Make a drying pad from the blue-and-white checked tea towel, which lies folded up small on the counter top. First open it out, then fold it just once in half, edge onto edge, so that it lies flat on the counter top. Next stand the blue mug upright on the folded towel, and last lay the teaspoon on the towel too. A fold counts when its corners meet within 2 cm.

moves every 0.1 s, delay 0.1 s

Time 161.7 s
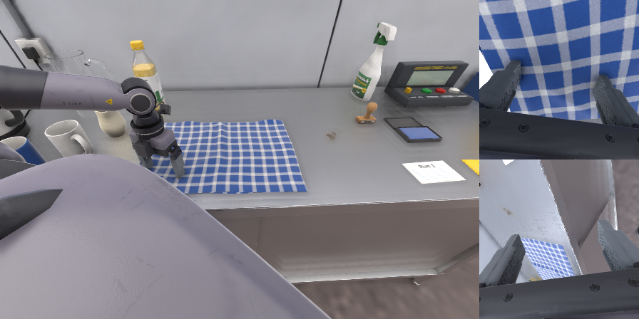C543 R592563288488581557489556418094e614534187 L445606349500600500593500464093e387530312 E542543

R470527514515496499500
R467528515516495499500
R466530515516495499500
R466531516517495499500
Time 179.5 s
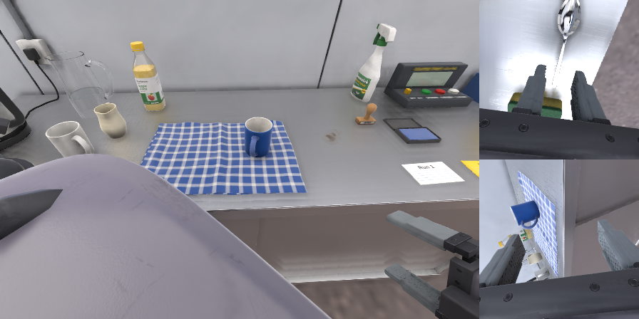C543 R558586288469547583516588456094e607574179 L359595330500600500506500400034e374540260 E542543

L500500500
hold
hold
Re502505501 L501510500e500508500
L501519500e499513500
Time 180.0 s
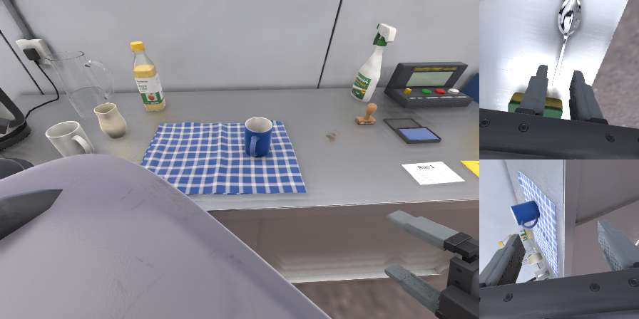C543 R558586288469547583516588456094e607574179 L359595330500600500506500400030e374540260 E542543

L501521500
L501518500
L501516500
L501513500
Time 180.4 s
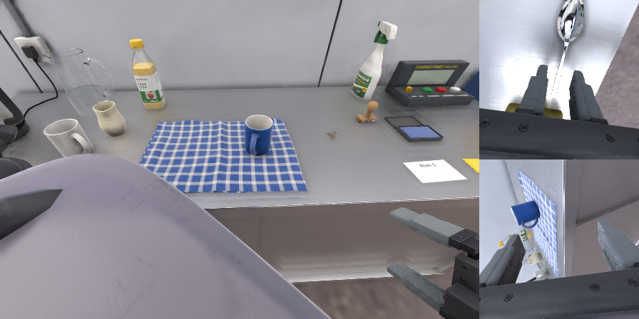C543 R558584288469547583516588456094e607573179 L360601330500600500506500400030e374542260 E542543

L500507500
L500502500
hold
L500500500500500500470
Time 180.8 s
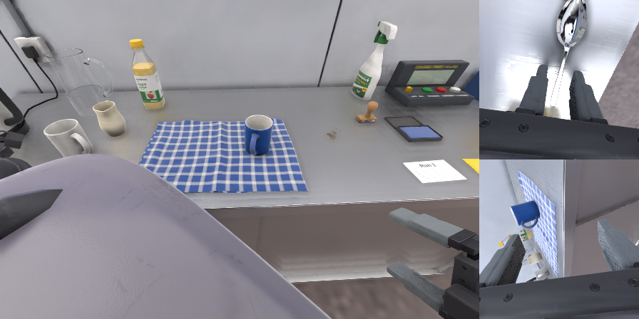C543 R558584288469547583516588456094e607573179 L360605330500600500506500400030e374543260 E542543

L500500500
hold
hold
hold
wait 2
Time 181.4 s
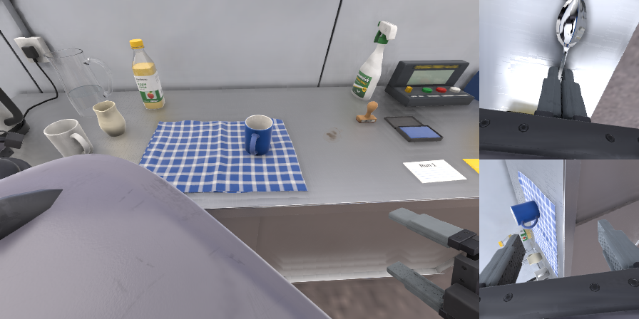C543 R558584288469547583516588456094e607573179 L360605330500600500506500400005e374543260 E542543

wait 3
L500487501
L501473502
L507462504500499499500e500487502
L515460507500496499500e500487503
